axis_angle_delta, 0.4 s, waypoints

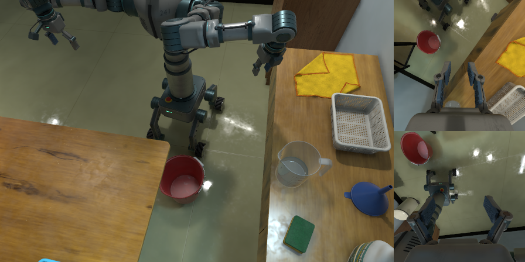R 395 -280 1026, 0 0 -100, 0 -100 0, 96. L 286 505 1032, -18 -16 -97, -66 75 0, 36. Base. Camera 965 563 1712, -46 -23 -86, -36 93 -6

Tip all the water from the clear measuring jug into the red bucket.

right position: 0.0 0.1 0.0; rotation: -0.67 0.73 0.14 0.1
left position: 2.4 4.2 -1.3; rotation: -0.23 0.17 0.96 25.8
base: 0.0 0.0 0.0
